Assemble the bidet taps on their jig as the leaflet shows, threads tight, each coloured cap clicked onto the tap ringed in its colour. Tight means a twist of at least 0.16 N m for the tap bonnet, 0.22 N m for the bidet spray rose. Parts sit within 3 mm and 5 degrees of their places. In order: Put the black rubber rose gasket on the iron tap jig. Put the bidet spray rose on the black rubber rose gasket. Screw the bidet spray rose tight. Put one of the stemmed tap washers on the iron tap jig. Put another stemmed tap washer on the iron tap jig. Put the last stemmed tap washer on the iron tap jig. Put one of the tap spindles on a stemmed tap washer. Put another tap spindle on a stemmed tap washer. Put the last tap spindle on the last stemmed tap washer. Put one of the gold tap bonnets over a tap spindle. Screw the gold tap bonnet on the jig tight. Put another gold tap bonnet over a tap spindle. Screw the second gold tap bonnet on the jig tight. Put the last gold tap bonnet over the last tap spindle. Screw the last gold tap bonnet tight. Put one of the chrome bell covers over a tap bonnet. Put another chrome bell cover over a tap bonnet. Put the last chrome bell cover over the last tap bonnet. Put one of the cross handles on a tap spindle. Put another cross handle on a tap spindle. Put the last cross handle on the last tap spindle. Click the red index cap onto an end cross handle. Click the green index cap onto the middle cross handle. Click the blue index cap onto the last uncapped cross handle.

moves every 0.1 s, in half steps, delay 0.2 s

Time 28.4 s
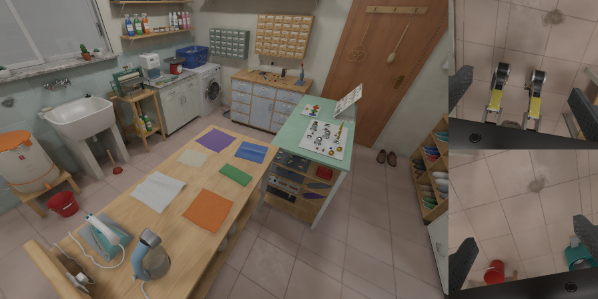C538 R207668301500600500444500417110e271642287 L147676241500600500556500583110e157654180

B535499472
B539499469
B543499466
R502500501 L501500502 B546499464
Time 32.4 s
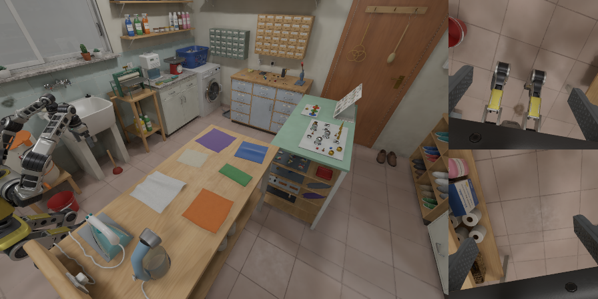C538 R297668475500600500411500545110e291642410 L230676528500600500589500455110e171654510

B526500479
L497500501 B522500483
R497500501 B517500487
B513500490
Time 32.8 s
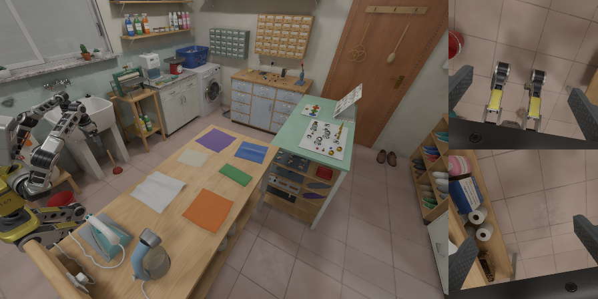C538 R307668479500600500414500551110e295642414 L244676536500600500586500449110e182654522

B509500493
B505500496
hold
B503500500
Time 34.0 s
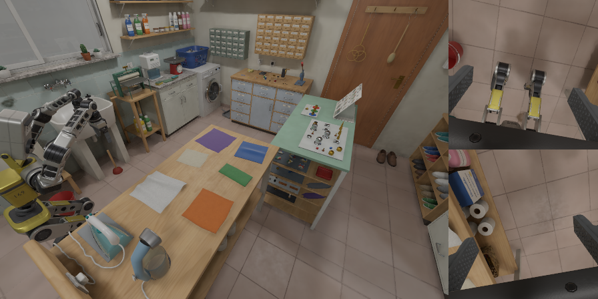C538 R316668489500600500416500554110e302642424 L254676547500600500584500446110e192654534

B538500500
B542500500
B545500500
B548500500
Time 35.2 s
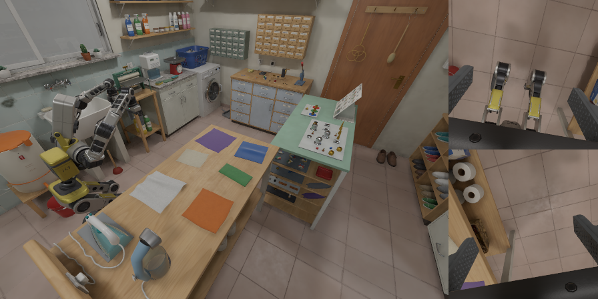C538 R351668544500600500416500554110e340642483 L290676603500600500584500446110e229654593

B570500501
B571500501
B572500500
B573500500
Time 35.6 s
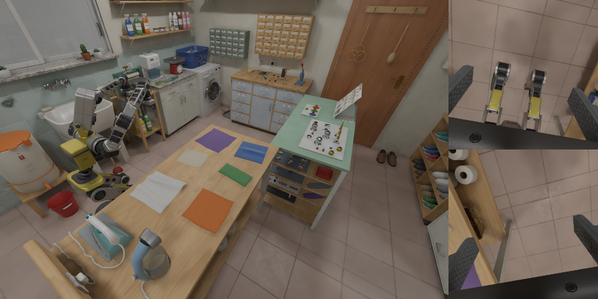C538 R367668570500600500416500554110e356642509 L306676628500600500584500446110e245654619

B574500500
B575500500
B575500500
B575500501
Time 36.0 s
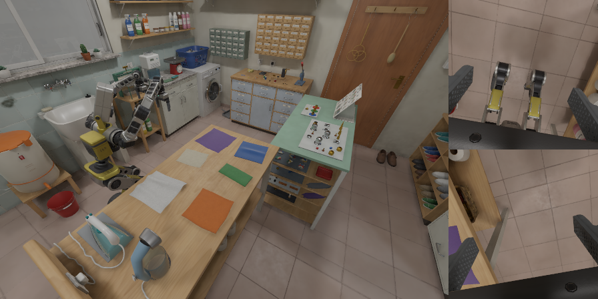C538 R385668598500600500416500554110e374642536 L323676656500600500584500446110e263654646

B575500501
B575500500
B575500500
B574500500
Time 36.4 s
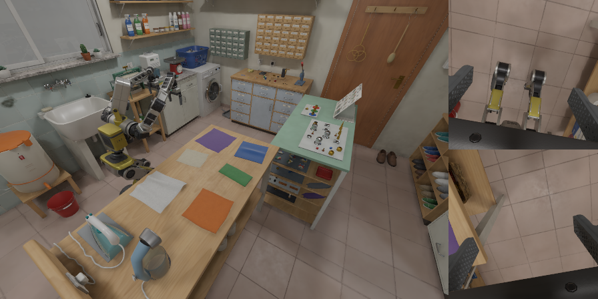C538 R400668622500600500415500553110e387642557 L339676680500600500585500447110e276654667

B572500500
B571500500
B570500501
B569500501
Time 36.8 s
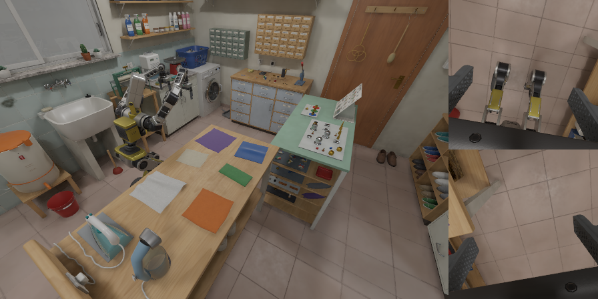C538 R420668653500600500416500554110e409642592 L358676711500600500584500446110e298654701

B567500500
B564500500
B562500500
B560500500
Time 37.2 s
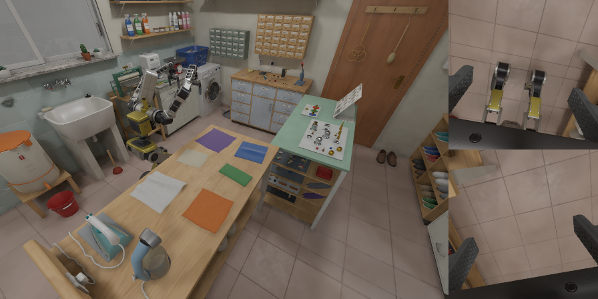C538 R436668679500600500415500553110e425642617 L374676737500600500585500447110e313654726

B558500500
B555500501
B552500501
B549500500
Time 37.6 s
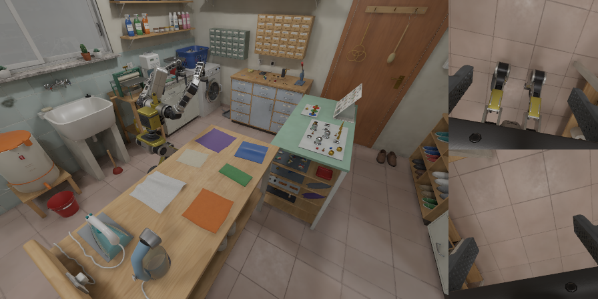C538 R450668701500600500415500553110e438642639 L388676759500600500585500447110e327654748

B545500500
B542500500
B539500500
B536500500
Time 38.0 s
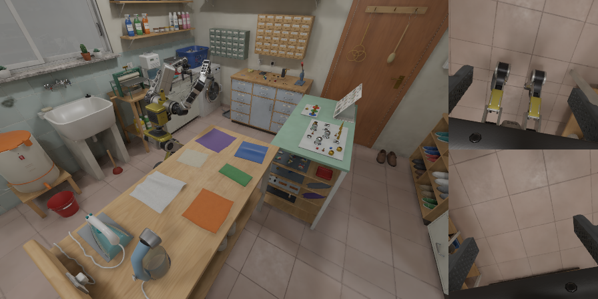C538 R461668719500600500415500553110e449642656 L399676777500600500585500447110e338654765

B532500500
B528500500
B524500500
B520500500
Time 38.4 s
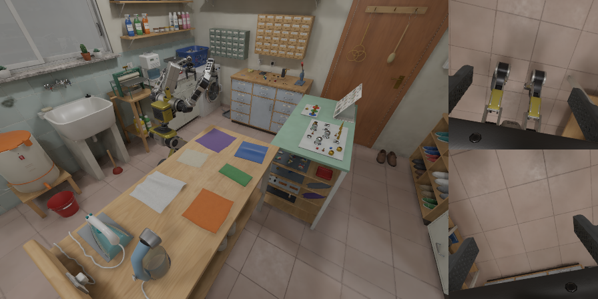C538 R469668732500600500415500553110e457642668 L407676790500600500585500447110e345654777

B517500500
B513500500
B508500500
B504500500
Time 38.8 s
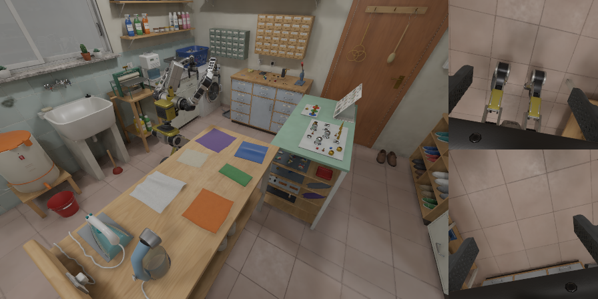C538 R474668739500600500415500553110e461642674 L412676797500600500585500447110e349654784

hold
hold
hold
E500508
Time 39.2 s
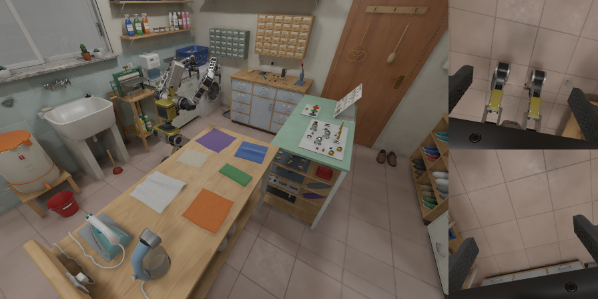C538 R474668740500600500415500553110e462642675 L413676798500600500585500447110e350654785

E500532
E500565
E500596
E500616
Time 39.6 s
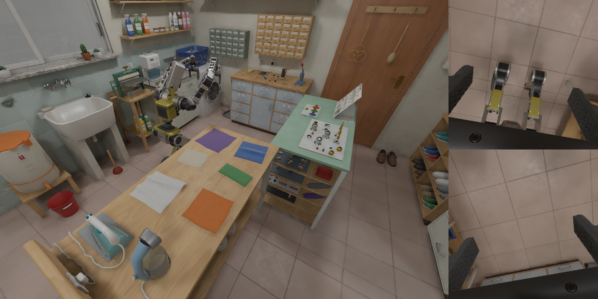C538 R474668740500600500415500553110e462642675 L413676798500600500585500447110e350654785

E500619
E500605
E500574
hold
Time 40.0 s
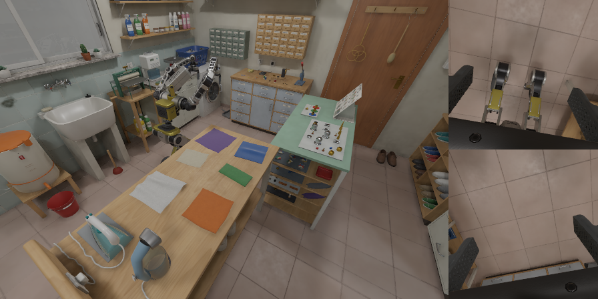C538 R474668740500600500415500553110e462642675 L413676798500600500585500447110e350654785

hold
hold
hold
hold
